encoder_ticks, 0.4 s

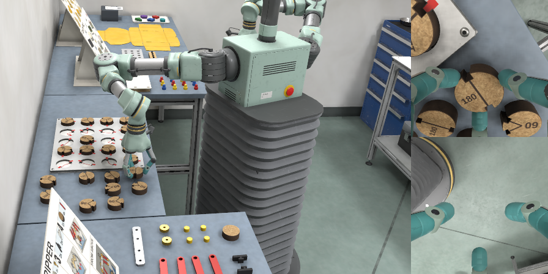R joints 115 49 -108 117 -107 101 -73, 432 -236 179, 0 0 -100, 27 -96 0, 59, tips 0 -38 147, 33 19 147, -33 19 146. L joints 81 47 109 134 -45 -104 -89, -12 523 30, -1 0 -100, -49 -87 0, 45, tips 0 30 146, 26 -15 146, -27 -15 146. Torso joints 336. Base. Camera -1297 1136 932, 73 -50 -47, -53 -84 8
3352,2607,816,3376,834,3192,1222,59,0,-38,147,33,19,147,-33,19,146,2966,2584,3284,3568,1538,870,1033,45,0,30,146,26,-15,146,-27,-15,146,336,0,0,2048

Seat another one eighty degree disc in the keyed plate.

3359,2606,817,3372,839,3198,1217,59,0,-38,147,32,19,146,-32,19,146,3029,2497,3165,3547,1475,841,1132,30,0,19,142,11,-7,140,-12,-7,140,331,0,0,2048
